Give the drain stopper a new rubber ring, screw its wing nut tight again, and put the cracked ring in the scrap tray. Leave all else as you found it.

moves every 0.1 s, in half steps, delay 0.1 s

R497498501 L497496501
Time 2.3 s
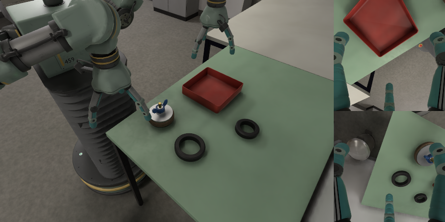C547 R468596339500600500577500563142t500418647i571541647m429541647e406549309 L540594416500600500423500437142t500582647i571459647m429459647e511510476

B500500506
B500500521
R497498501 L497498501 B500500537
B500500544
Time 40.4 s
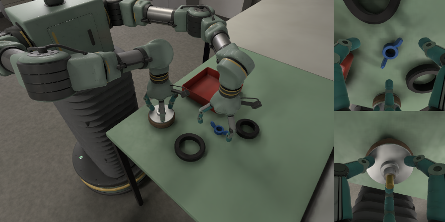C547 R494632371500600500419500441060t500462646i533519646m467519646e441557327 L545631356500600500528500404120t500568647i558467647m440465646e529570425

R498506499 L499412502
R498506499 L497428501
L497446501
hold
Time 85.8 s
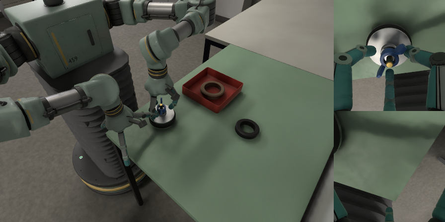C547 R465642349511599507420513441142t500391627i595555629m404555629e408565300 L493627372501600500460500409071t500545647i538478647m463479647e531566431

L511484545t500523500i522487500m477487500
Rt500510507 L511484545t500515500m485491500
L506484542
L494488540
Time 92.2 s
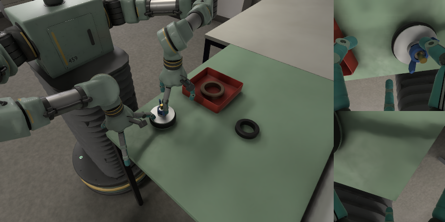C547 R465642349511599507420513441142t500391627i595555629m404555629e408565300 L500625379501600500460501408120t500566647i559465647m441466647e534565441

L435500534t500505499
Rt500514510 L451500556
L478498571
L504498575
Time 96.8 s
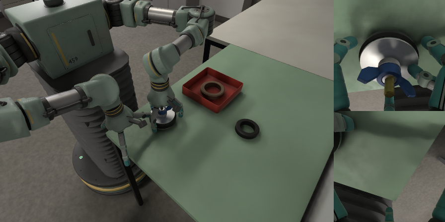C547 R465642349511599507420513441142t500391627i595555629m404555629e407565300 L494639370501600500460500409114t500564647i556467647m444467647e531575429

R500496500502500501500 Lt500494500i492505500m508505500
R502486501505502497500 Lt500499500i496502500m504502500
R503478503506502494500t500513509 Lt500503501i494503500m506503500
R503476509507500492500t500509506 Lt500490500i480511498m520511498
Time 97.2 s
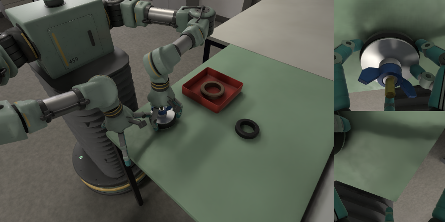C547 R466641349514598510421518442142t500399633i595555629m404555629e404566299 L494639370500600500460500409100t500558647i550471647m449471647e531575430

R501476515507500490500t500503502 Lt500478498i466519493m534519493
R499482523t500493496 Lt500474497i462521491m538521491
R495488528504500495500t500487492 Li463520491
R494494532t500488491 L497498501t500476498i464519492m536519492
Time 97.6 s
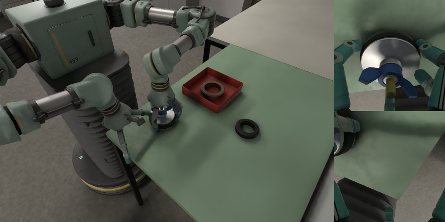C547 R466638351519597514422524443142t500399633i595555629m404555629e403566298 L494639370501600500460500409096t500557647i548474647m451474647e531575430

R495496534t500492494 L498500499t500478498i466517493m534517493
R499498535t500494495 L498502499t500480499i468516494m532516494
R501496536t500494495 Lt500481499i470515495m531515495
R507496536 L500502500t500483499i471514495m529515495
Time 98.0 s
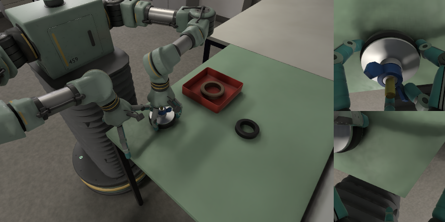C547 R466638356519597514421524444142t500395630i595555629m404555629e406566299 L494639370500600500459500409096t500557647i549473647m451472647e531575430

R511496537t500493494 L500502500i471514495
R513498533t500492493 Lm528517495
R512498529t500490492
R510498522t500489491
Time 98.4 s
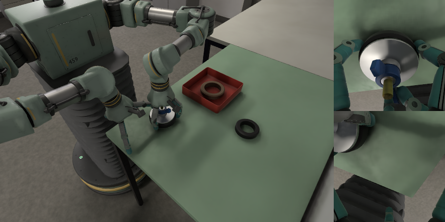C547 R467638359520597514420524445142t500396630i595555629m404555629e409567300 L494639371501600500459501409097t500555647i550472646m452470647e531575430

Rt500488491 Lt500487500i471515496m526519496
Rt500487490
Rt500486489
Rt500486488 Lt500489500i470514496m525522496
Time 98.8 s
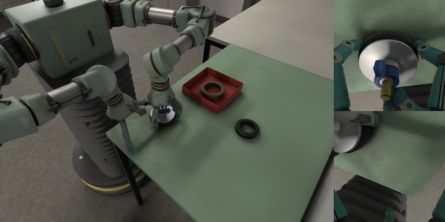C547 R467638360520597515420525445142t500395630i595555629m404555629e410567301 L494639371501600500459501409097t500554647i550471646m452468646e531575430

Rt500486487 Lt500488499i467515495m527524495
R503498509t500486487 Lt500491500i475511497m522517498
R496496499t500486487 L497500495t500497500i491504500m508506500
R488496486t500485487 L497496495t500501500i501500500m500499500
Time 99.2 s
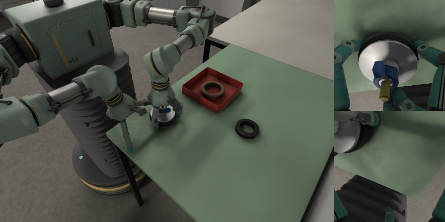C547 R467638360520597515420524445142t500394629i595555629m404555629e410567301 L494639371500600500459501409097t500554647i550471646m451467646e531575430

R486496479t500486487 Lt500503500i502499500m499500500
R485494474t500488488 Lt500504500i503499500m498500500
R479488468t500494493 Lt500505500i503498500m497500500
R469482459t500500499 Lt500513500i510494500m489497501
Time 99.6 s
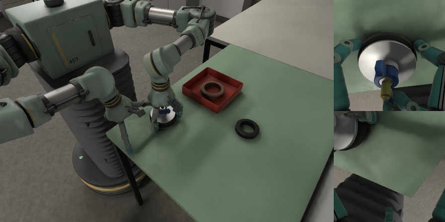C547 R465637357520597514422524443142t500389626i595555629m404555629e406567299 L494639370501600500459500409105t500558647i553469646m448465646e531575429

R456472453t500501500 Lt500515500i512493500m483495500
R444462453t500501501 L497496501t500513499m489497500
R432450462497500503500 L497486501t500509499m496500500
R425438472496500507500 L497472503
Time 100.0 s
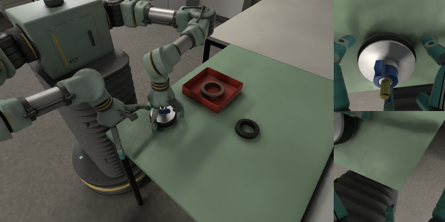C547 R458633350520597514422524443142t500391627i595555629m404555629e395563296 L494638370501600500460500409133t500573647i564463647m435461647e531575429

R419430483493500510500 L499446502t500502500
R415424490492500512500 L501424503
R412422493489500513500 L501404504
R411422495489500513500 L499392510
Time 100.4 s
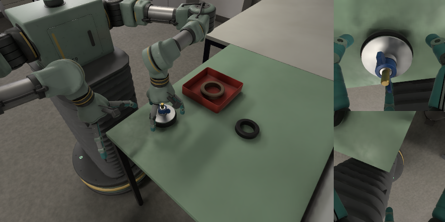C547 R447624347515598511421519442142t500391627i595555629m404555629e385555295 L494631370501600500460500409134t500575647i565462647m435462647e531568430

R424432495492500512500 L496388526
R438446497495500509500 L494388544
R460466500496500507500e475472505 L493396563
Re489482503 L493406573
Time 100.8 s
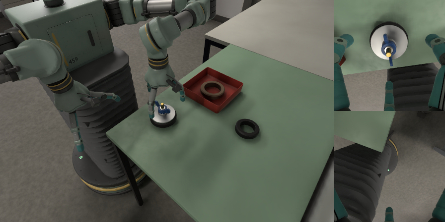C547 R436614346510599507420512441142t500391627i595555629m404555629e377548296 L494615374501600500460500409134t500575647i565462647m435462647e531558434

L493424567
L495444555
L497466535
hold
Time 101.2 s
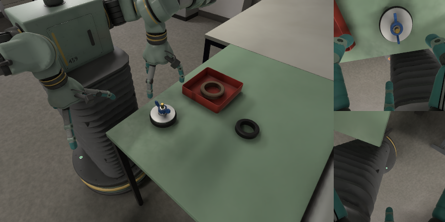C547 R434613346509599506420510441142t500391627i595555629m404555629e377546296 L493604383501600500460500409134t500575647i565462647m435462647e531551442

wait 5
R499498502
R501498503 L497498503
hold
hold
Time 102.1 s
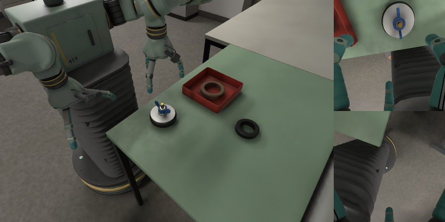C547 R434613346508599506420510441142t500391627i595555629m404555629e377546296 L493602385501600500460500409134t500575647i565462647m435462647e531551443

hold
hold
hold
hold
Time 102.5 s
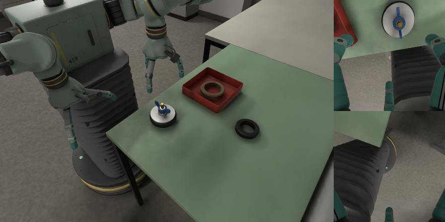C547 R434613346508599506420510441142t500391627i595555629m404555629e377546296 L493602385501600500460500409134t500575647i565462647m435462647e531551443

hold
hold
hold
hold
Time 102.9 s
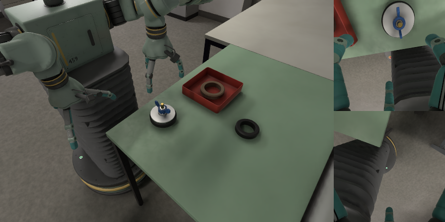C547 R434613346508599506420510441142t500391627i595555629m404555629e377546296 L493602385501600500460500409134t500575647i565462647m435462647e531551443

done
